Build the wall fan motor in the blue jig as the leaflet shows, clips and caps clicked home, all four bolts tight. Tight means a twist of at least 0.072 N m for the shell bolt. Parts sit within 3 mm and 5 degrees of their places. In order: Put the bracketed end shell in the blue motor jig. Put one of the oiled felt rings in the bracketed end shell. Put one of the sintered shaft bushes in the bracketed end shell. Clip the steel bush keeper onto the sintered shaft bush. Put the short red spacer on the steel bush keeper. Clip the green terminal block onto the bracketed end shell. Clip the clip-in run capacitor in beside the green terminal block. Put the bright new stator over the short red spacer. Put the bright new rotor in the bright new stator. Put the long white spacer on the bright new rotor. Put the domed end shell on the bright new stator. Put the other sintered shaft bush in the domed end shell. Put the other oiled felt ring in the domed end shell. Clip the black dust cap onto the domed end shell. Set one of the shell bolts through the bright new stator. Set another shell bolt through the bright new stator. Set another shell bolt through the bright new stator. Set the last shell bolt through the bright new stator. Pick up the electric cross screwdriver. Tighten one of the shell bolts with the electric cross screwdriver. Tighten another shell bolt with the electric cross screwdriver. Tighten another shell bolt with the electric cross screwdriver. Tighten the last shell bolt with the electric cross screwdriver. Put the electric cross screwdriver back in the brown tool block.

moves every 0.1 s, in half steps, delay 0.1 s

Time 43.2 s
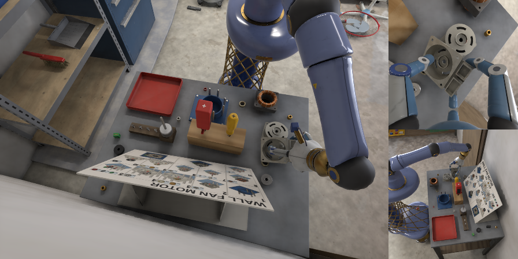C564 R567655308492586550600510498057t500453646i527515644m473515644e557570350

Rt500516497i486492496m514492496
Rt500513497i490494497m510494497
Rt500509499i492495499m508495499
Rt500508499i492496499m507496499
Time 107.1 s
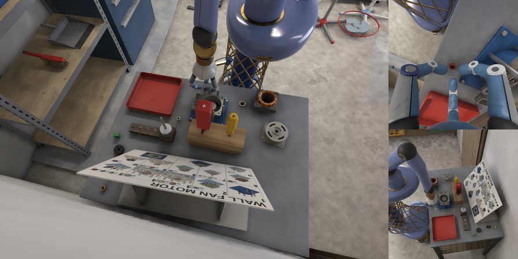C564 R503665380501600500474501404024t500480632i517510633m483510633e513522393

R500526500
R500528500
R500524500499500502500
R502514501
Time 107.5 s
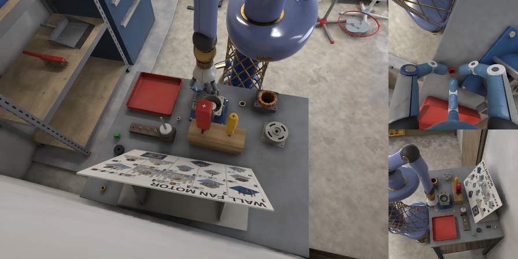C564 R503669380501600500474501404024t500480632i517510633m483510633e511525390

hold
R500502500
Ri501500500
Rt500505500i496497500m504498500
hold
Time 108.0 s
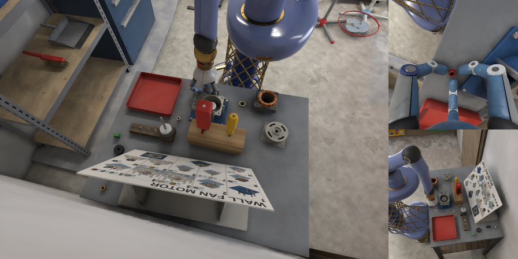C564 R503670380500600500474500404024t500480632i517510632m483510632e511527389

Rm504498500
Rt500504500i496498500m504498500
Ri496498500m504498500
Rt500503500i496498500m504498500
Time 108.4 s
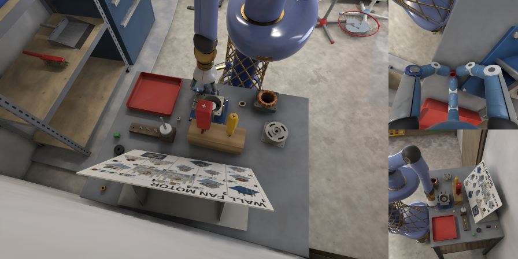C564 R503670380500600500474500404012t500486632i512507632m487507632e511527389

Rt500499500i499500500m501500500
R502498501t500501499i497498498m503498498
R502490501
R500484500t500503499
R498480499t500502499i498499499
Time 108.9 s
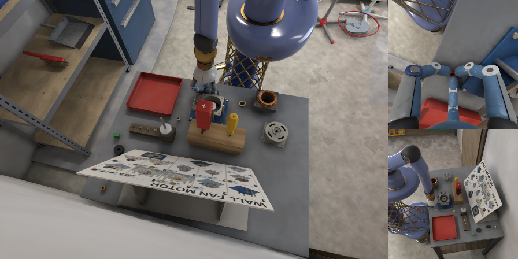C564 R503670380500600500474500404010t500486632i511506632m488506632e511526389

R500480500
R500482500
R500486500m502499499
hold
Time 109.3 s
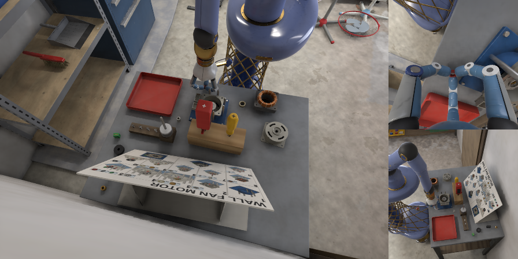C564 R503666380500600500474500404010t500486632i511506632m488506632e513523392

hold
R500498500
hold
hold
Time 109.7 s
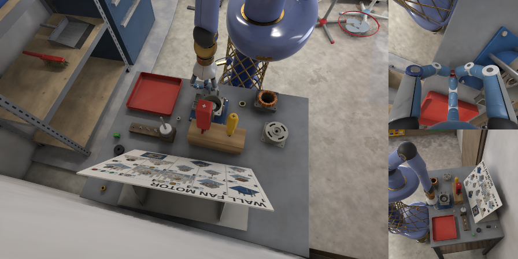C564 R503665380500600500474500404010t500486632i511506632m488506632e513522393

hold
R491484506
R481464511
R466440518
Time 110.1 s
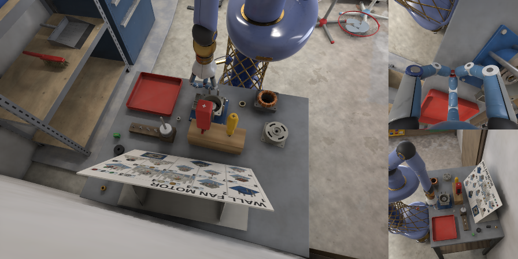C564 R501662381500600500474500404010t500486632i511506632m488506632e514521394

R457426522500498500500
R458428520501490498500
R464438515501480498500
R475452505500470500500
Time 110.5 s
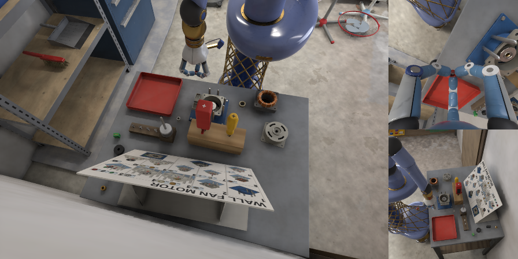C564 R494648385500600500478500402010t500486632i511506632m488506632e516512408

R486464496502464501500
R496476485502462501500
R503484478500462500500
R508494477501462498500
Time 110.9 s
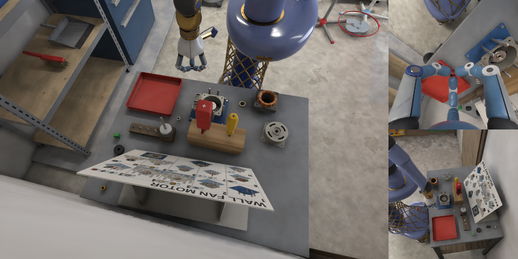C564 R491641383500600500504500400010t500487632i511506632m488506632e519508414

R510500478501462498500
R511502476500462500500
R512504479500462500500
R512506482500462500500
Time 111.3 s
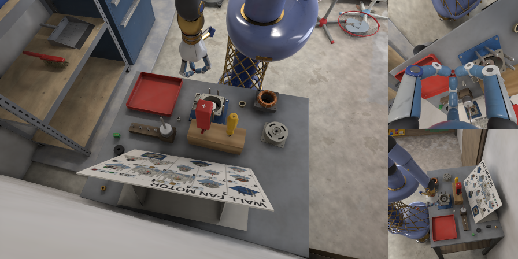C564 R493641378500600501535501406010t500487632i511506632m488506632e518509413

R510506481500462500500
R512506482500462500500
R512506482500462500500
R512508482498462499500
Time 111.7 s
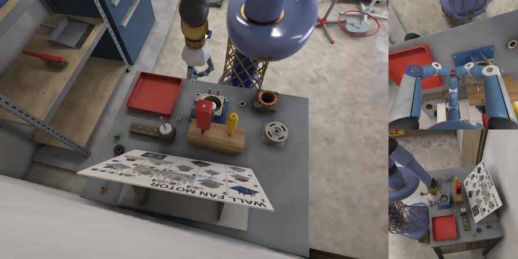C564 R496642374500600501557501418010t500487632i511506632m488506632e517510412

R512508482498464499500e485508497
R512506482500464500500e488508497
R511506483500462500500e489508495
R512506482500462500500e490510493
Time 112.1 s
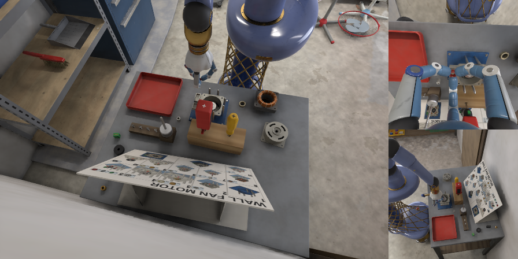C564 R498644370500600501579500439010t500487632i511506632m488506632e514513411

R510506481499462502500
R510508481499462502500
R512508482500462500500
R512508482500462500500
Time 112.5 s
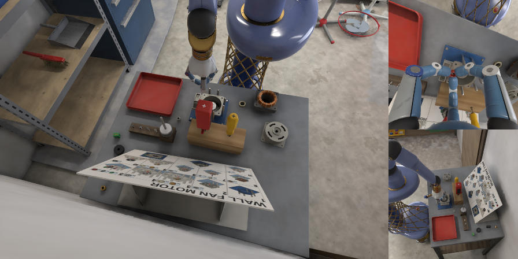C564 R501646366500600500593500464010t500487632i511506632m488506632e512515409

R513508480500462500500
R514508478500464500500
R513508477500462500500
R514512478500462500500
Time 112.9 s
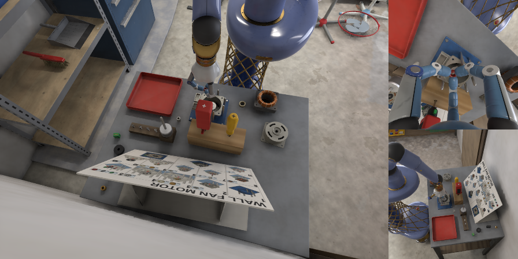C564 R503648362500600500600500490010t500487632i511506632m488506632e510517406

R515514477500462500500
R517516475500464500500
R515520477500468500500
R512524482500478500500
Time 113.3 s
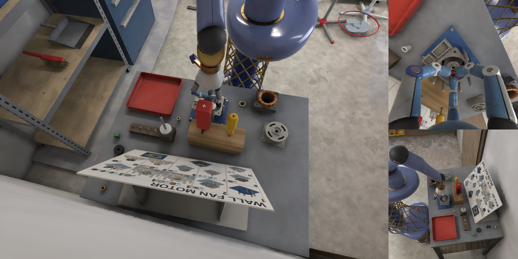C564 R506651357500600501599500514010t500487632i511506632m488506632e508520403

R509526487
R504518493
hold
R500500500499498502500
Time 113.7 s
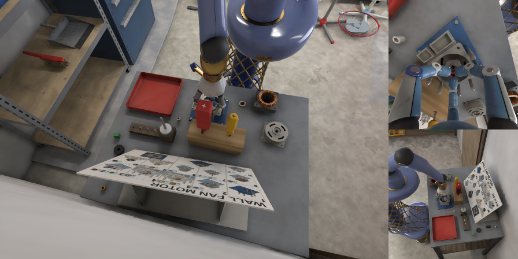C564 R508655355500600501598500521010t500487632i511506632m488506632e506524399

hold
R500500500500500500500
hold
hold
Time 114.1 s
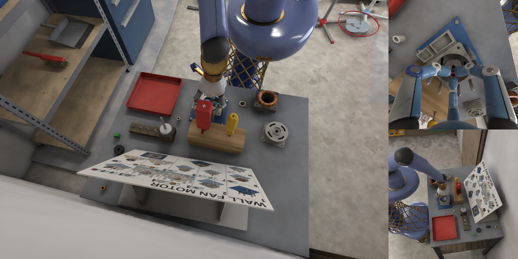C564 R508655355500600501598500522010t500487632i511506632m488506632e507523398

R503500499499500502500
R503504499498498503500
R503510499
R501516498
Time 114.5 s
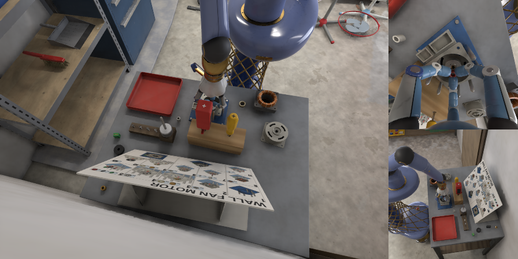C564 R508656355498600500597502522010t500487632i511506632m488506632e508523397

R500514500
R500510500
R502506501
R500504500
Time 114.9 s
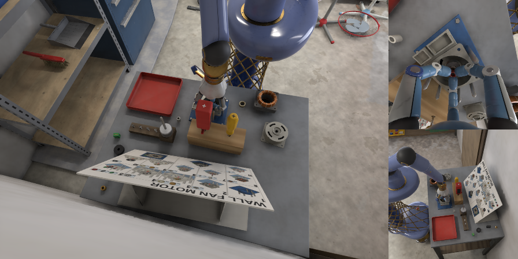C564 R508659355499600500598502522010t500486632i511506632m488506632e507525395

hold
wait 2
Rt500501500i499499500m501499500
Rt500501500i499500500m501500500
Rt500499500i501501500m499501500
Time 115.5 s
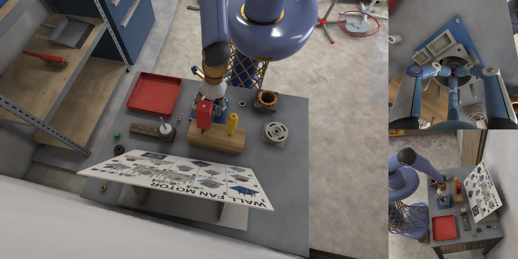C564 R508659355499600500597501522010t500486632i511506633m488506633e507525395

Rt500498500i502501500m499501500
Rt500497500i503502500m498501500
Rt500497499i503502500m497502499
Ri504502500
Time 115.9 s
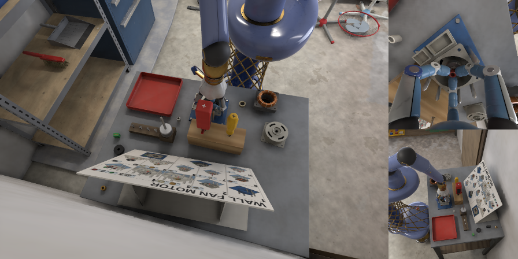C564 R508659355499600500597502522013t500484633i512506632m487507633e507525395

Rt500499500m497502500
Rm498502500
Ri502501501
hold
Ri501501501
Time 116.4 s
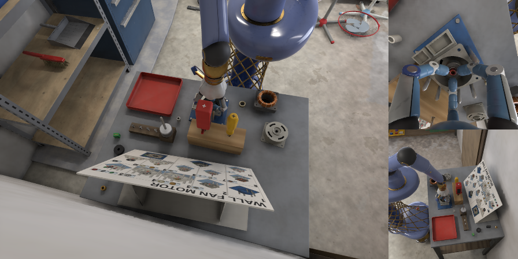C564 R508659355498600500597502522020t500482632i515508632m483509632e507525395

R500494500
R502482501
R502476501i499500500m501500501
R502478501
R500486500
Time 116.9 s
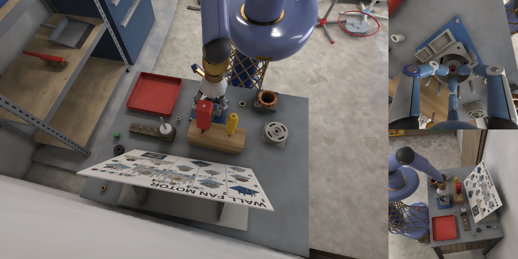C564 R508656355498600499597502522021t500482632i516509633m483509632e508523397

R500492500i501500500m501500500
Ri501500500
hold
hold
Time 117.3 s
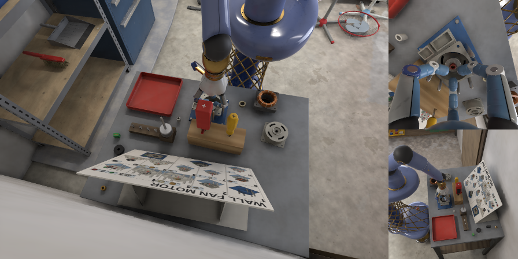C564 R508654355498600500597502522020t500482632i516509633m484509633e508522399

hold
R487484498
R469468496
R440462494
R416466490
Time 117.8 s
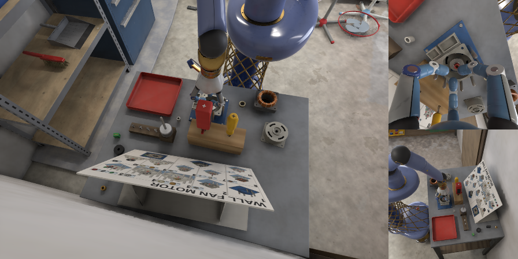C564 R504650354498600500597502522020t500482632i516509633m484509633e507521402

R405474488
R410482488
R433498492
R460510495
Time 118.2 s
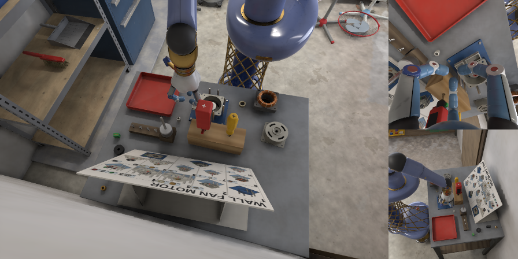C564 R484645352499600500597501522020t500482632i516509633m484509633e499525408

R482510498
hold
hold
R500500500
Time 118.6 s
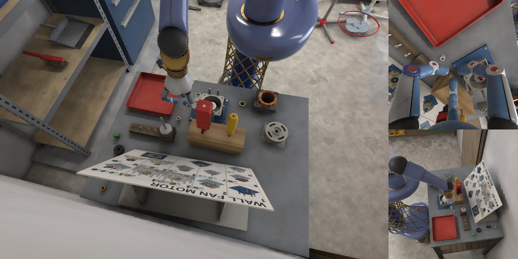C564 R482646351499600499597501522020t500482632i516509633m484509633e498527408

hold
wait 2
B501497500
B504487500
B508474500
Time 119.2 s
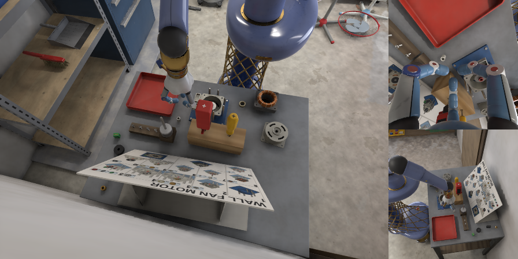C564 R481646351498600499597502522020t500482632i516509633m484509633e498527408

B512461499
B516451499
B518444499
R498500499 B519442499
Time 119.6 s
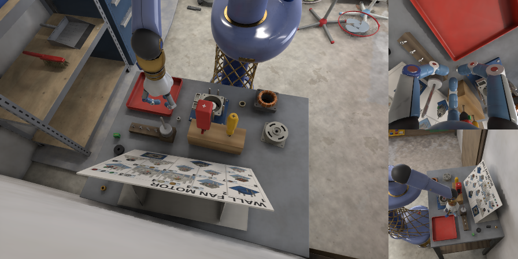C564 R462646350498600499597502522020t500482632i516509633m484509633e482527407

B518442499
B517446499
B515454499
B511466499
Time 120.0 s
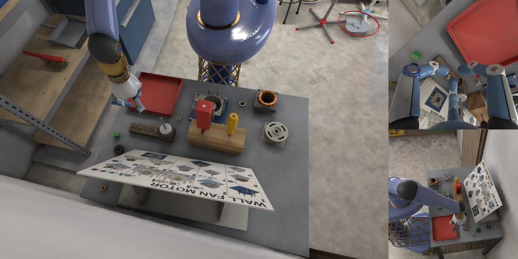C564 R437647349499600499598502522020t500482632i516509633m484509633e457527405

B507479500
hold
hold
hold
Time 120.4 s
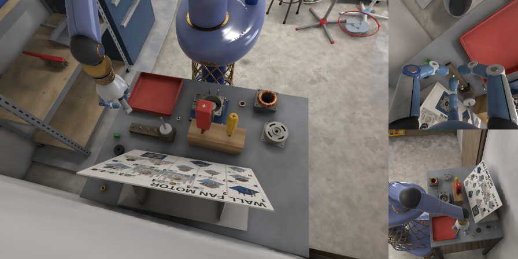C564 R430647348499600499598502522020t500482632i516509633m484509633e446527405

hold
hold
hold
hold
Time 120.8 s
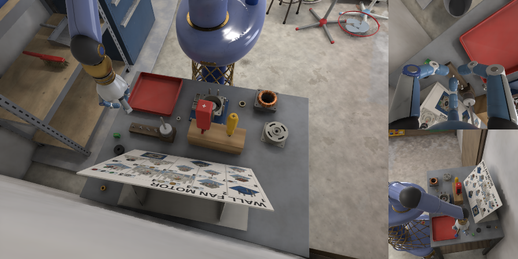C564 R430647348498600499598502522020t500482632i516509633m484509633e446527404

Rt500494504i504503504m496503504
Rt500478514i519512514m481511514
Rt500460516i539523516m461523516
Rt500449509i547527508m453527508
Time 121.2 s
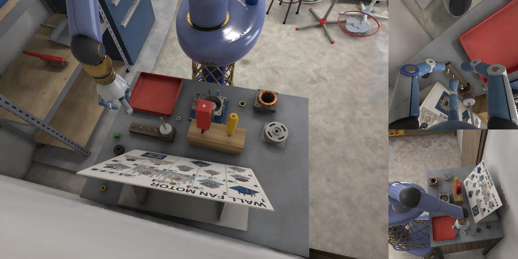C564 R430647348498600499598502522064t500460646i535520647m465520647e447527404

Rt500460501i533519501
Rt500476497i519511497m480511497
hold
Ri504502499m497502499
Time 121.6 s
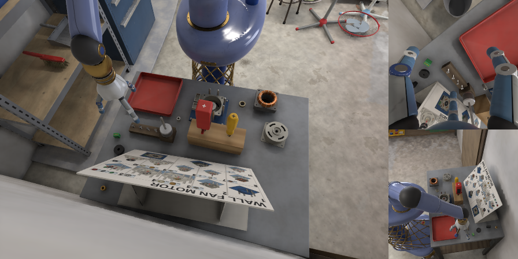C564 R430647348498600499598502522142t500420647i568540647m430540647e447527404

Rt500503500i500500499m501499500
R493506488500502500500t500512500i494497500m506496500
R483516475500506500500t500513500i490494500m510494500
R470530454501516498500t500510499i490494499m509495499
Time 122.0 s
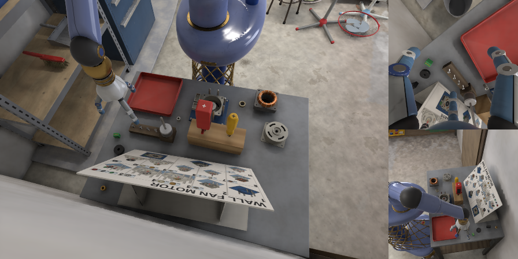C564 R428648345499600500598502520130t500429647i564537647m435537648e445529403

R461538439501524498500t500506499i491495499m509496499
R459540432501524498500t500504500i490495500m509495500
R461538439498520499500t500504500i489494500m510494500
R472528455497514501500t500505500i489494500m510494500
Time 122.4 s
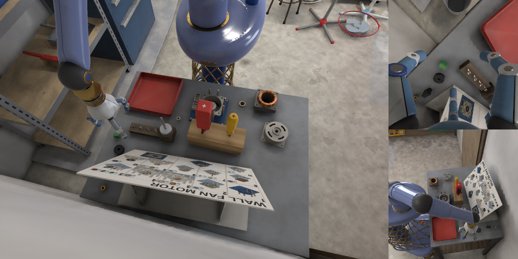C564 R420656333501600501600499504107t500436647i551530647m447531647e441543392

R484516473499508502500t500507500i490494500m510494500
R493506486499504502500t500508500i490494500m510494500
R497502493t500508500i490494500m510494500
Rt500508500i490494500m510494500
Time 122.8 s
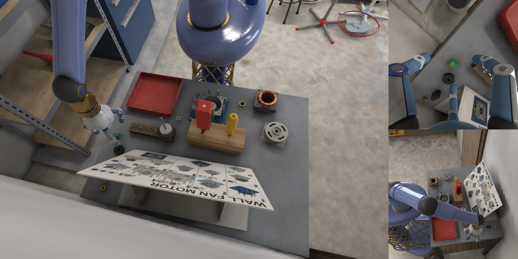C564 R418659329500600500600500500082t500445647i539523647m459523647e440546389

Rt500509500i490494500m511494500
Rt500509500i490494500m511494500
Rt500512500i490494500m511494500
Rt500512500i490494500m511494500
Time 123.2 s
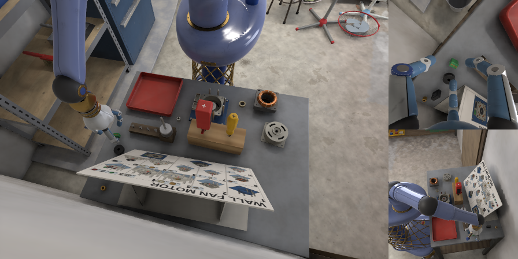C564 R418659329500600500600500500059t500455647i529517647m470517647e440546389

Rt500512500i496497500m505497500
Rt500512500i496497500m505497500
Rt500512500
Rt500506498i489494496m511493496
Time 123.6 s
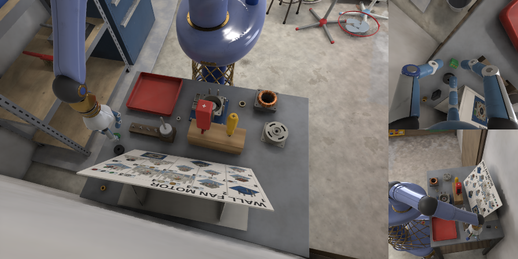C564 R418658329500600500600500500037t500471647i522512647m478513647e440546390

Rt500501500i499500500m501499500
R500510500t500502500
R501524498501500498500t500502501
R501530498
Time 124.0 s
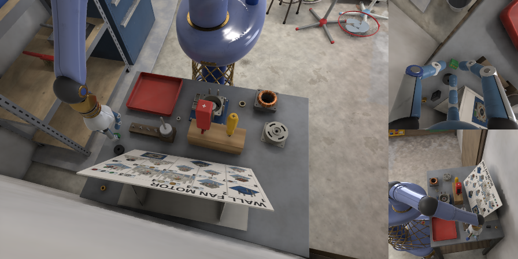C564 R418660329500600500600500500029t500476646i519511646m481511647e440547389

R500526500m499501500
R499516502
R500506500
R500502500
